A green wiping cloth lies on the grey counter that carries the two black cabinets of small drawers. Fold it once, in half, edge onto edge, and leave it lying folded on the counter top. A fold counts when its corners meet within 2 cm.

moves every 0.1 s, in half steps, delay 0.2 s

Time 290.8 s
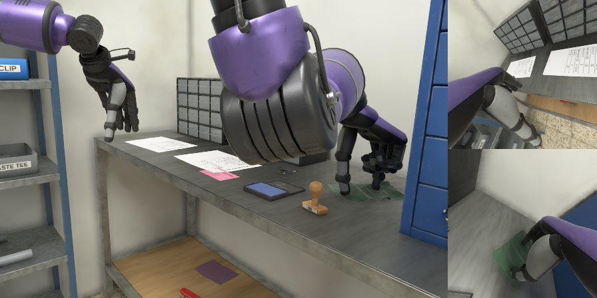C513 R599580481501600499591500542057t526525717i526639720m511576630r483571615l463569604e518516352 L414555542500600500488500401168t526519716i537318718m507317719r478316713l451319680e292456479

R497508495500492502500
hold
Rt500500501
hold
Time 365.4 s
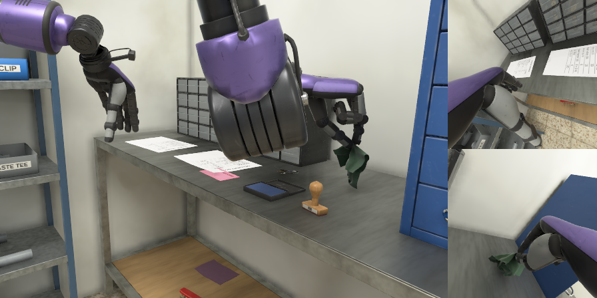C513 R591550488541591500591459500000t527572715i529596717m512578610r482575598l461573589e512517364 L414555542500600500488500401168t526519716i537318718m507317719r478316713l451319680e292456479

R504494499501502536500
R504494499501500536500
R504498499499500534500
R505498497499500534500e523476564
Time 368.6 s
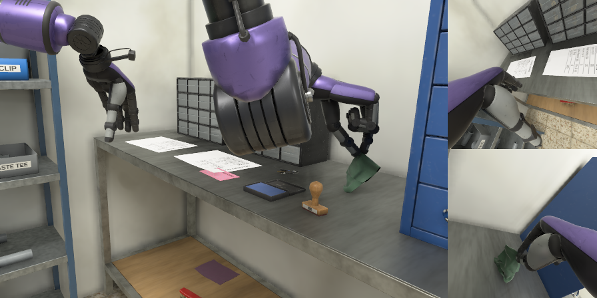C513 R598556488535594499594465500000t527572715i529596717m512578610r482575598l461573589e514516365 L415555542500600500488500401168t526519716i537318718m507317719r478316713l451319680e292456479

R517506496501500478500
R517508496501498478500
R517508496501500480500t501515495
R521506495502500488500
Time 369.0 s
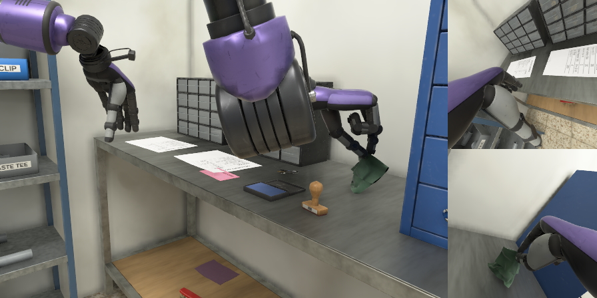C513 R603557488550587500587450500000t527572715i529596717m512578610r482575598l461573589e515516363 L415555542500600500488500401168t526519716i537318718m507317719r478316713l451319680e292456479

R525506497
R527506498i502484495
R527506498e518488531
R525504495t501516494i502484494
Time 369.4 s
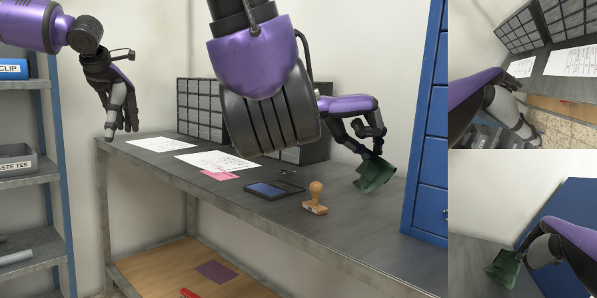C513 R609559488557582500582443500000t527572715i529596718m512578610r482575598l461573589e517516363 L414555542500600500488500401168t526519716i537318718m507317719r478316713l451319680e292456479

R525504495t501517494i502484494
R525506497
R525504497
R519504497
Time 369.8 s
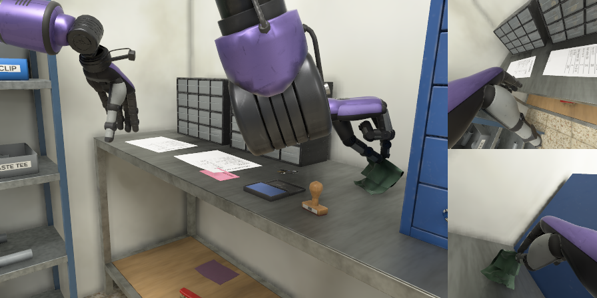C513 R614560488556583500583444500000t527571716i529595718m512578610r482575598l461573589e520514364 L414555542500600500488500401168t526519716i537318718m507317719r478316713l451319680e292456479

R512502498
R506500497
hold
hold
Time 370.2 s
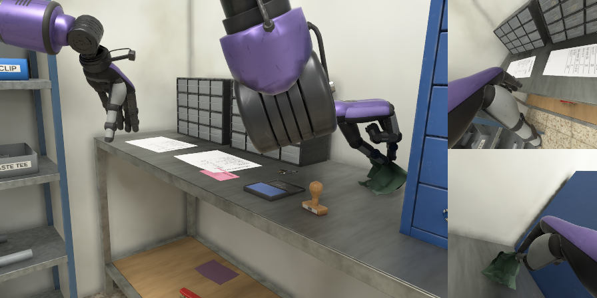C513 R618561488556583500583444500000t527571716i529595718m512578610r482575598l461573589e521514364 L415555542500600500488500401168t526519716i537318718m507317719r478316713l451319680e292456479

hold
hold
hold
R496498499
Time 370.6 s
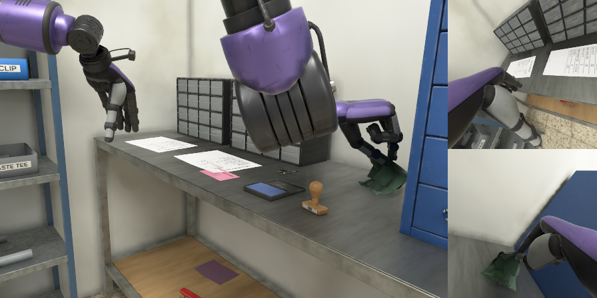C513 R618561488556583500583444500000t527571716i529595718m512578610r482575598l461573589e521514364 L414555542500600500488500401168t526519716i537318718m507317719r478316713l451319680e292456479

R492500503
R487500506
R483500506
R481502507
R481502507
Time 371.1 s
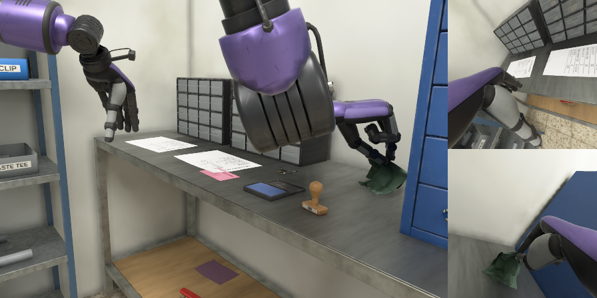C513 R617562489556583500583444500000t527571716i529595718m512578610r482575598l461573589e521514365 L414555542500600500488500401168t526519716i537318718m507317719r478316713l451319680e292456479

R483502506
R483502506
R481502503
R481502503
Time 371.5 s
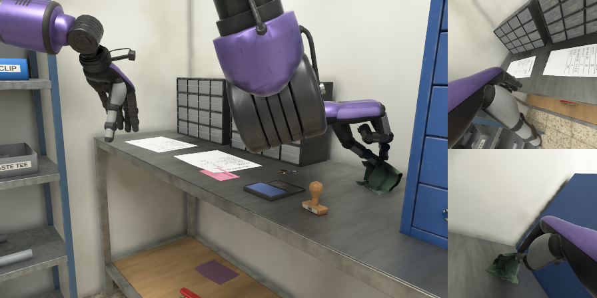C513 R612562491556583500583444500000t527571716i529595718m512578610r482575598l461573589e518515367 L414555542500600500488500401168t526519716i537318718m507317719r478316713l451319680e292456479

R486502502
R490502501
R494500499
hold
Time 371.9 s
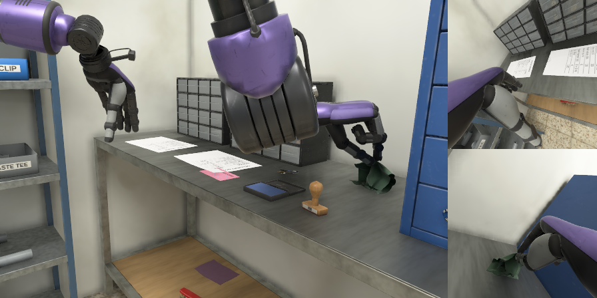C513 R609563492556583500583444500000t527571716i529595718m512578610r482575598l461573589e516515368 L414555542500600500488500401168t526519716i537318718m507317719r478316713l451319680e292456479

hold
hold
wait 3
R501496496501500506500
R505496497500500514500
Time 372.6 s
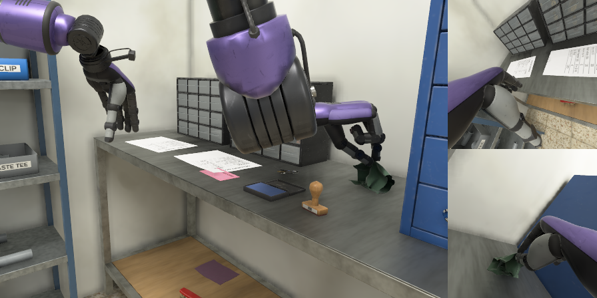C513 R609563493556583500583444500000t527571716i529595718m512578610r482575598l461573589e516515368 L414555542500600500488500401168t526519716i537318718m507317719r478316713l451319680e292456479

R508494499501500524500
R510492499500500530500e517486539
R510490497499500532500
R510490497500500530500
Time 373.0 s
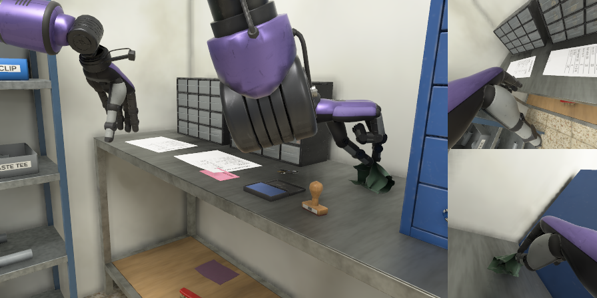C513 R609563493545589500589455500000t527571716i529595718m512578610r482575598l461573589e518514369 L414555542500600500488500401168t526519716i537318718m507317719r478316713l451319680e292456479

R508492499502500529500
R506492497501500522500
R506494497500500516500
R504496499501500510500
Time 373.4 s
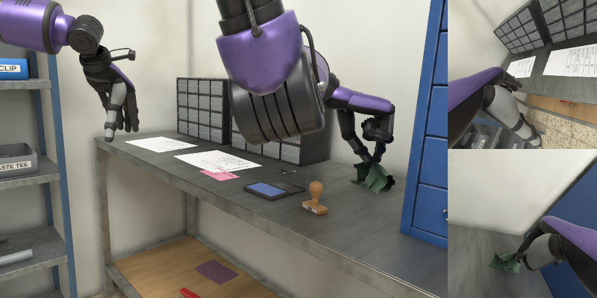C513 R610563493524597500597476501000t527571716i529595718m512578610r482575598l461573589e520513372 L414555542500600500488500401168t526519716i537318718m507317719r478316713l451319680e292456479

R500498498
R499498496500500500500
hold
hold
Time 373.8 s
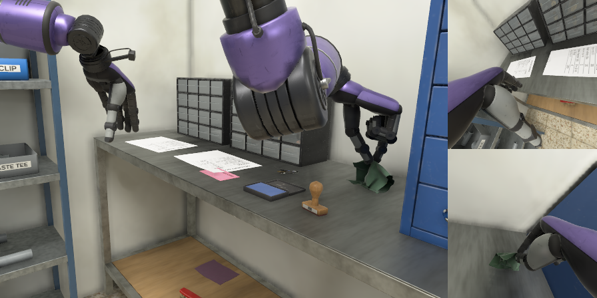C513 R610562493517599500599483501000t527571716i529595718m512578610r482575598l461573589e521512374 L414555542500600500488500401168t526519716i537318718m507317719r478316713l451319680e292456479

hold
hold
hold
hold
hold
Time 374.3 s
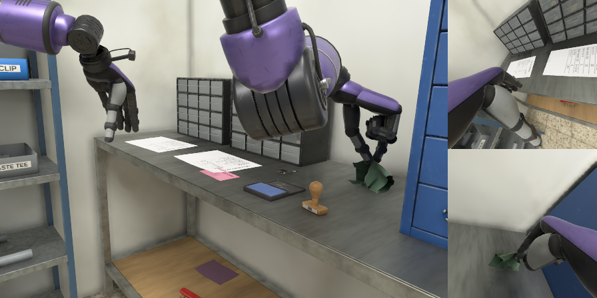C513 R610562493518598500598482501000t527571716i529595718m512578610r482575598l461573589e521512373 L414555542500600500488500401168t526519716i537318718m507317719r478316713l451319680e292456479

hold
R504498499501504508500
R508498497502506514500
R512496498503510523500
R512496500502512529500
R514496500501514533500
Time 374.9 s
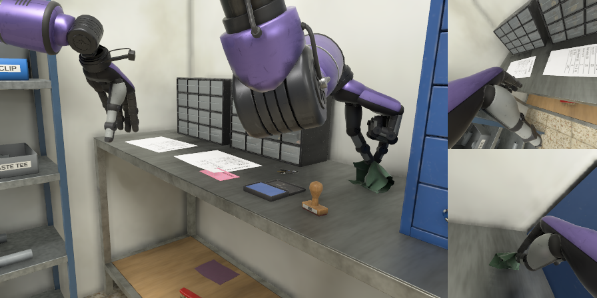C513 R610563493513599501599487498000t527571716i529595718m512578610r482575598l461573589e522511376 L414554542500600500488500401168t526519716i537318718m507317719r478316713l451319680e292456479

R514496500501512533500
R510496497502512527500
R508494497501510520500
R505496497500508514500
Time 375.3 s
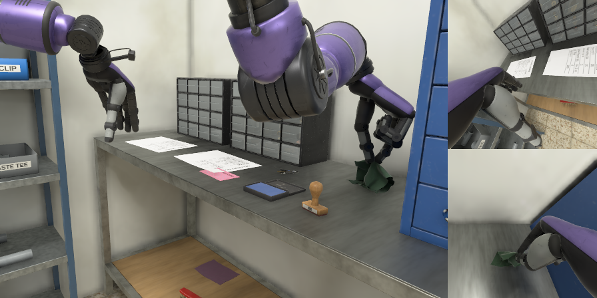C513 R612563493486599503598514488000t526571716i529595718m512578610r482575598l461573589e526505389 L414555542500600500488500401168t526519716i537318718m507317719r478316713l451319680e292456479

R505496497501504510500
R502498498
hold
hold
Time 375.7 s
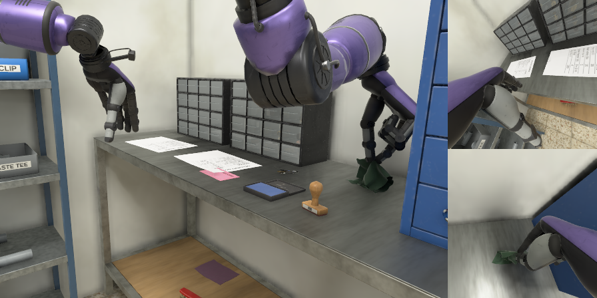C513 R612562493475597504595525484000t526571716i529595718m512578610r482575598l461573589e528503393 L414555542500600500488500401168t526519716i537318718m507317719r478316713l451319680e292456479

hold
hold
hold
hold
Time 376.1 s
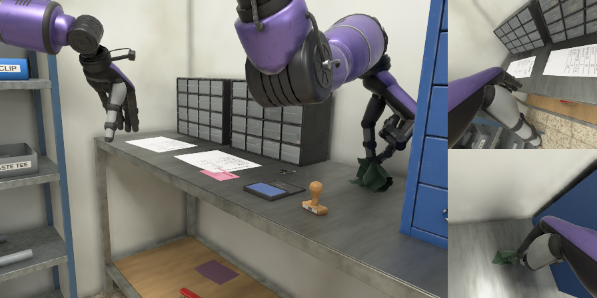C513 R613562493476597504596524484000t526571716i529595718m512578610r482575598l461573589e528503393 L414555542500600500488500401168t526519716i537318718m507317719r478316713l451319680e292456479

R498498500499500494500
R497498506498498484500
R494498511497494475500
R492498515497492467500e490504501
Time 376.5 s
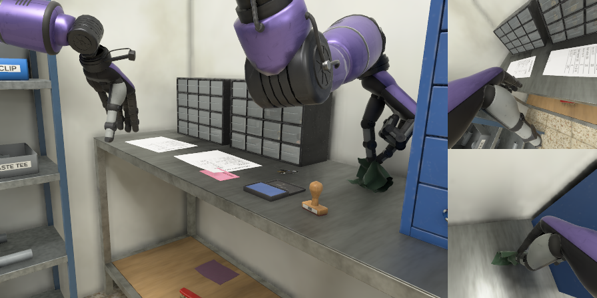C513 R613562494479598504596521484000t526571716i529595718m512578610r482575598l461573589e527503392 L415555542500600500488500401168t526519716i537318718m507317719r478316713l451319680e292456479

R492500517497490465500e488506498
R490504517497490465500e486506502
R490502515498492469500
R490502513499494476500
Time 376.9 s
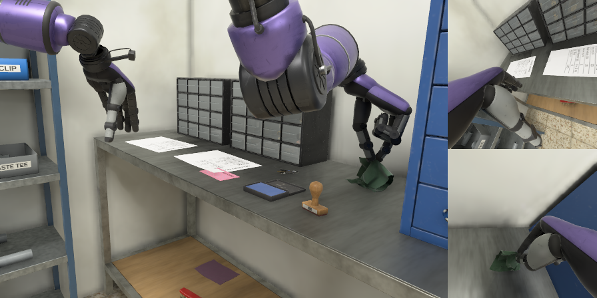C513 R613562497506600499599494491000t526571716i529595718m512578610r482575598l461573589e524507386 L414555542500600500488500401168t526519716i537318718m507317719r478316713l451319680e292456479

R493502509501494482500
R495502505500496488500
hold
hold
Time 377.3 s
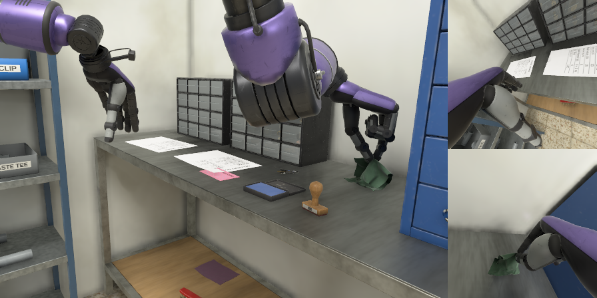C513 R613563500520598498598480494000t526571716i529595718m512578610r482575598l461573589e522509384 L414555542500600500488500401168t526519716i537318718m507317719r478316713l451319680e292456479

hold
hold
hold
hold
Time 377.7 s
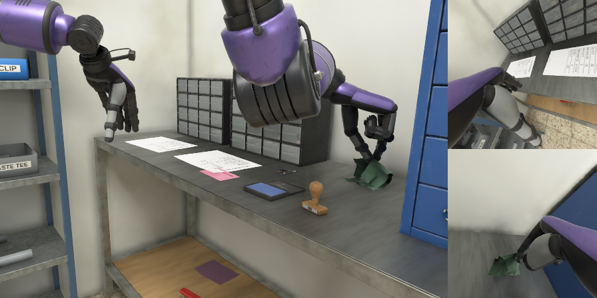C513 R613563500521598499598479495000t526571716i529595718m512578610r482575598l461573589e522509384 L414555542500600500488500401168t526519716i537318718m507317719r478316713l451319680e292456479

hold
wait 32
R502500498500498500500
R506504499
R510506497500496498500
